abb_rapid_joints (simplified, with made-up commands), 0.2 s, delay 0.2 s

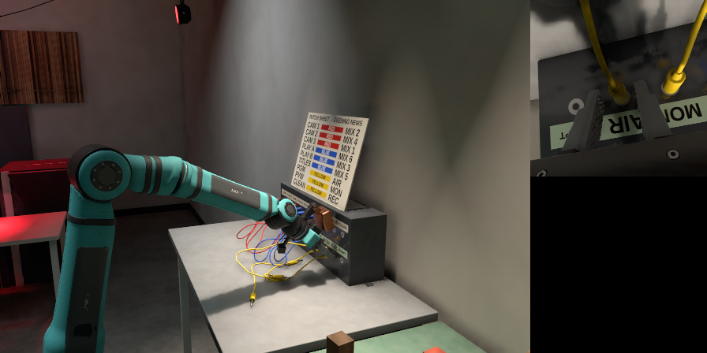R joints -26 6 109 -31 21 40, 785 309 79, 72 14 -68, -19 98 1, 32. Camera 386 -944 604, 15 97 -20, 99 -16 -1
MoveAbsJ [-26.2,6.2,108.9,-31.2,21.5,40.1], v10, fine, tool0;
g_MoveTo 31.7;

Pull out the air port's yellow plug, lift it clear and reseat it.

MoveAbsJ [-26.3,6.3,108.9,-32.1,21.8,41.4], v20, fine, tool0;
g_MoveTo 0.0;
